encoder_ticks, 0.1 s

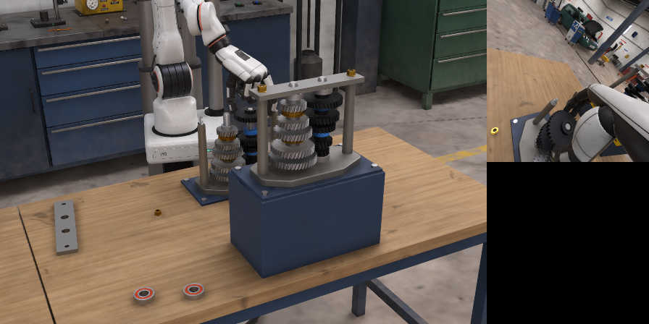R joints -14 -17 123 17 58 -74, 445 203 1025, 0 0 -100, 55 83 0, 82, tips 21 14 177, 34 117 178, 9 118 178, -14 62 79, -31 59 72. Torso joints 425. Base. Camera 2159 -73 1676, -90 13 -43, 16 99 -2
1892,1853,3453,2238,2707,1203,82,21,14,177,34,117,178,9,118,178,-14,62,79,-31,59,72,425,0,0,2048

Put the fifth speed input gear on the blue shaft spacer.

1893,1854,3459,2244,2700,1199,67,23,52,171,32,98,176,8,98,174,-14,62,79,-31,59,72,425,0,0,2048
